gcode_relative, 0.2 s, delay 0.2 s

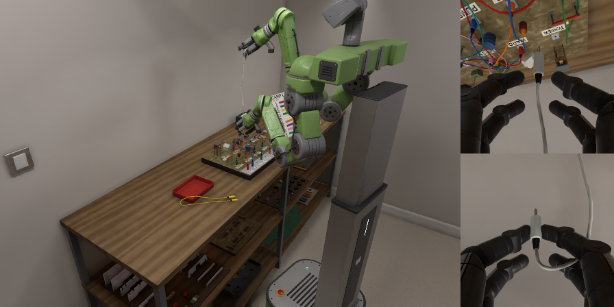R 581 0 631, 76 21 -62, -26 97 0, 4, tips 18 -11 146, 18 9 146, -18 21 146, -18 -18 146. L 552 36 225, 63 -7 -77, 20 98 8, 27, tips 19 22 147, 18 -22 147, -18 -22 147, -18 22 147. Base. Camera -562 1172 921, 65 -61 -47, -69 -73 0

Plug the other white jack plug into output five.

T1 G91 G1 X0.3 Y0.0 Z-0.1 A0.0 B0.0 C0.0 S0.0
T2 G91 G1 X0.0 Y0.0 Z0.0 A0.0 B0.0 C0.0 S13.0
T2 M100 (thumb) 0.0 -3.1 0.0
T2 M100 (index) 0.0 2.8 0.0
T2 M100 (middle) 0.0 2.8 0.0
T2 M100 (ring) 0.0 -3.5 0.1
